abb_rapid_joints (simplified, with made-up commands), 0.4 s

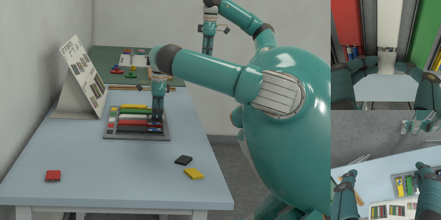R joints -40 94 104 121 -60 115 126, 283 -421 230, 0 0 -100, 0 100 0, 126, tips 0 -75 146, 12 74 147, -12 74 147. L joints 132 7 -89 63 -77 79 3, 451 -206 24, 2 -2 -100, 18 -98 3, 31, tips 0 26 130, 12 -23 131, -12 -23 131. Torso joints 358. Base. Camera 254 1369 537, 10 -95 -29, -99 -12 6
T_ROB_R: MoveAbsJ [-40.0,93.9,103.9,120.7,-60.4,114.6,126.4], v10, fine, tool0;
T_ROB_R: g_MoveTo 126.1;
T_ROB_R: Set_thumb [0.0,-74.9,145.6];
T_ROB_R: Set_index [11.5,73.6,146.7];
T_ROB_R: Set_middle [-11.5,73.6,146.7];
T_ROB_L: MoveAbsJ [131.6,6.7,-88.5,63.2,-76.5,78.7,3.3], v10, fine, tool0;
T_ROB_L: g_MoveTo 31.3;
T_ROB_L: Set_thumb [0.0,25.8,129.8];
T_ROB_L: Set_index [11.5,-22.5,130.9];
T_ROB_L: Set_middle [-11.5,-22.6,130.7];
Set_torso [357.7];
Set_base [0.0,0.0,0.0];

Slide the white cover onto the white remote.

T_ROB_L: MoveAbsJ [131.5,6.7,-88.6,63.3,-76.6,78.5,3.5], v10, fine, tool0;
T_ROB_L: g_MoveTo 38.3;
T_ROB_L: Set_thumb [0.0,30.0,129.9];
T_ROB_L: Set_index [11.5,-26.6,130.9];
T_ROB_L: Set_middle [-11.5,-26.7,130.6];
Set_base [0.1,-0.2,0.0];
